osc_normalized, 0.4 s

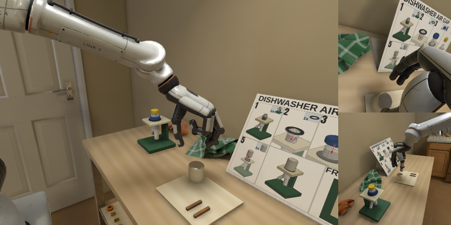R 616 -86 138, 0 2 -100, 82 -58 -1, 67, tips 21 22 176, 34 110 178, 9 110 178, -14 57 94, -31 56 85. Camera 220 -552 418, 52 81 -29, 84 -55 -2

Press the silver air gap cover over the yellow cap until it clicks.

[-0.006, -0.076, -0.163, -0.004, 0.008, -0.073, 0.03, 0.000, 0.000, 0.000, 0.000, 0.000, 0.000, 0.000, 0.000, 0.000, 0.000, 0.000, 0.000, 0.000, 0.000, 0.000]
